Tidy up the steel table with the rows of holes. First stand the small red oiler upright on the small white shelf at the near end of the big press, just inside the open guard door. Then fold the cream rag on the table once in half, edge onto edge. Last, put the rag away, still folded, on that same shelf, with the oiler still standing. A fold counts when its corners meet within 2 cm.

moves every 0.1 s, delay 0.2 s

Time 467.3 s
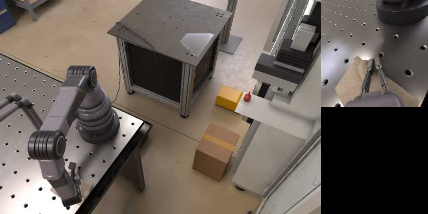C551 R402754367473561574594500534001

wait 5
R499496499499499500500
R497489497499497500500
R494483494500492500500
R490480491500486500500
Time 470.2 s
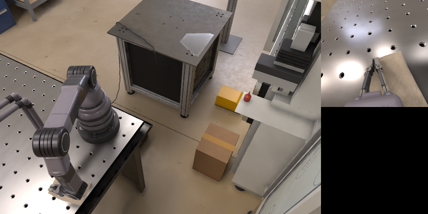C551 R383752349426562527534500594001

hold
hold
hold
hold
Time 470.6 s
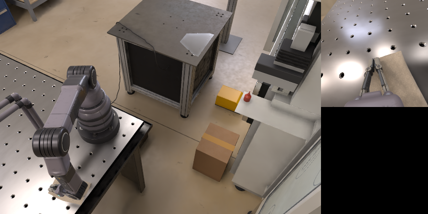C551 R383752349426562527534500594001

hold
hold
hold
R500500500500500500518
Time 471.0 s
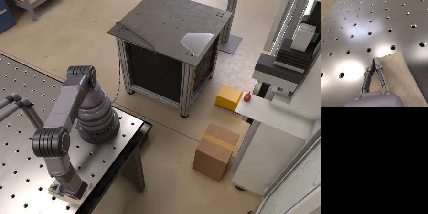C551 R383752349426562527534500594001

hold
hold
hold
hold
hold
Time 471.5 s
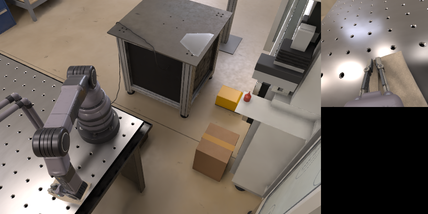C551 R383752349426562527534500594016

hold
hold
R499501498
R498502492
R496502488
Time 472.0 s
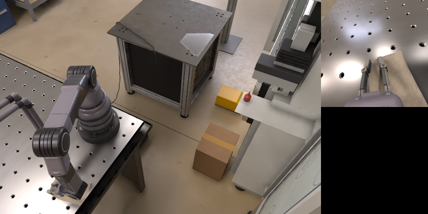C551 R383752349426562527534500594019

R496501486
R497498487
R501490491
R510483495
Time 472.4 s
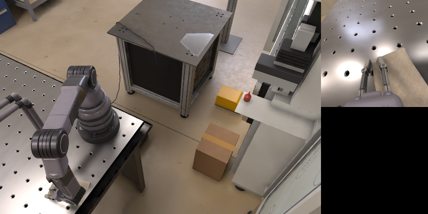C551 R382753343426562527534500594019

R524484498500500501500
R534488499500500502500
R539492501501500502500
R541495502501500502500
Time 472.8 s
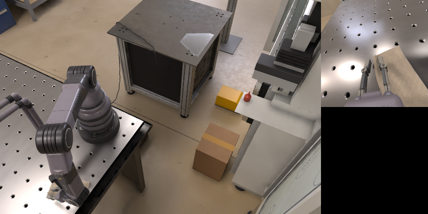C551 R391746342425561527534500594019

R541497502501500502500
R538498502
R529499502500500501500
R519499502
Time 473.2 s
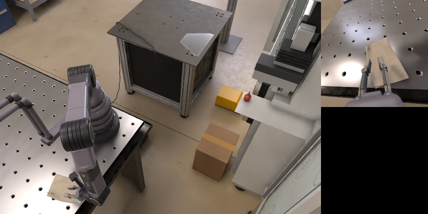C551 R409745343423558527534500594019

R509500501
hold
hold
R491500502501499501517
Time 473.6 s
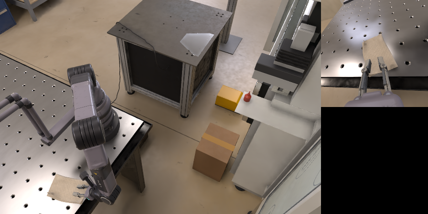C551 R414744343423558527534500594019

R480501506501498502500
R470502510501497503500
R463502511501495503500
R460502512501495504500
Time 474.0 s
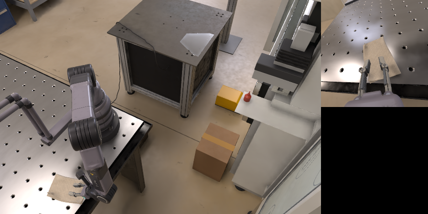C551 R406745346421555526531500595031

R460503513501495504500
R461505512501495504500
R463507510501495504500
R474510504501497503500
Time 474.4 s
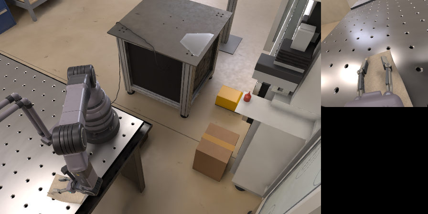C551 R388746351416550520523500597036

R487512499500499503500
R495511496500499502500
R498509495
R499507495
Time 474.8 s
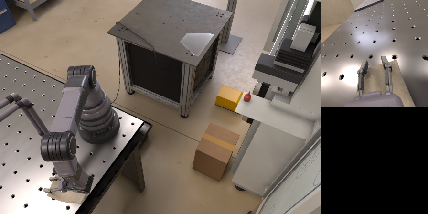C551 R381751351413547518520500598036

R500506495
R500506496
R500505498
hold
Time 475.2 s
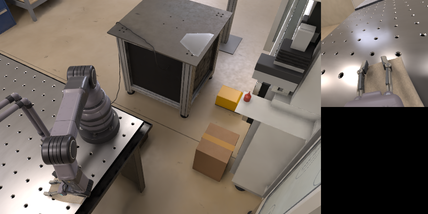C551 R380754349413547518520500598036

R500499500
R503490500500500499500
R509481499499500498500
R525483498499500496500
